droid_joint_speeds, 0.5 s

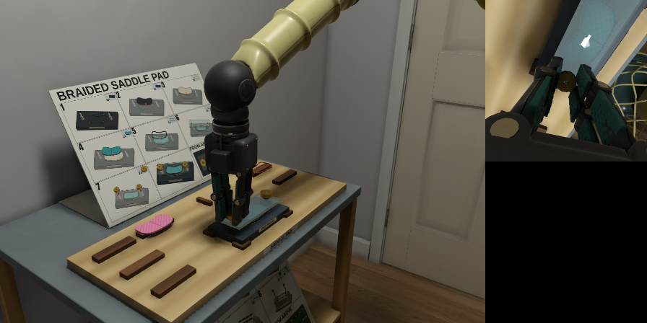R joints 114 53 46 126 87 62 159, 580 -250 73, 0 -1 -100, -100 3 0, 21. Torso joints 653. Camera 262 397 460, 39 -84 -37, -91 -41 0

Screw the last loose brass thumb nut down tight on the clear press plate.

[0.02, -0.01, -0.03, 0.00, 0.00, -0.02, -0.88, 0.68, 0.000]
